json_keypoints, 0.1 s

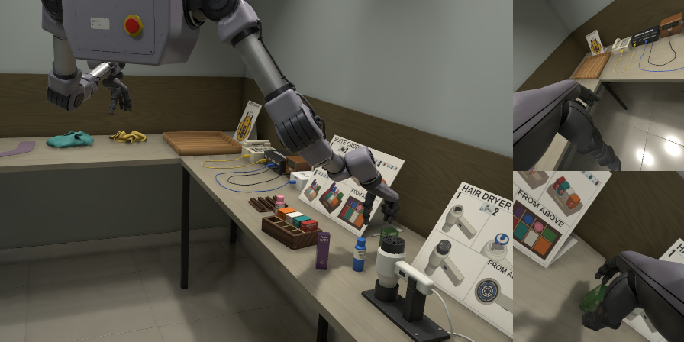R 362 -622 125, 0 1 -100, 69 -72 -1, 66, tips 15 6 124, 24 87 126, 5 87 126, -11 40 66, -27 38 60. L 593 424 327, 0 0 -100, -100 0 0, 96, tips 15 12 123, 26 -105 124, 5 -106 125, -16 -106 122, -40 -102 103. Base. Camera -1123 -677 668, 92 28 -28, 31 -95 5
{"right": {"points": [362.2, -623.3, 244.8, 332.4, -591.5, 125.1, 391.7, -653.2, 124.6], "thumb": [15.2, 6.4, 124.3], "index": [24.1, 86.8, 125.6], "middle": [5.0, 87.1, 125.5], "ring": [-11.3, 40.0, 65.8], "little": [-27.1, 37.6, 59.5]}, "left": {"points": [592.5, 424.3, 446.7, 534.6, 424.2, 326.7, 650.6, 424.2, 326.7], "thumb": [15.0, 12.0, 123.1], "index": [25.9, -105.4, 124.4], "middle": [5.0, -106.2, 125.3], "ring": [-16.1, -106.3, 121.7], "little": [-39.7, -102.0, 103.2]}, "base": [0.0, 0.0, 0.000]}

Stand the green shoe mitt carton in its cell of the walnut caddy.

{"right": {"points": [358.9, -656.7, 244.8, 330.7, -625.5, 124.6, 388.2, -688.5, 125.0], "thumb": [15.5, 6.1, 124.4], "index": [23.9, 87.0, 125.7], "middle": [5.0, 87.8, 125.5], "ring": [-11.5, 40.3, 65.0], "little": [-27.1, 37.6, 59.2]}, "left": {"points": [592.6, 424.8, 446.5, 534.6, 424.8, 326.5, 650.6, 424.9, 326.5]}}
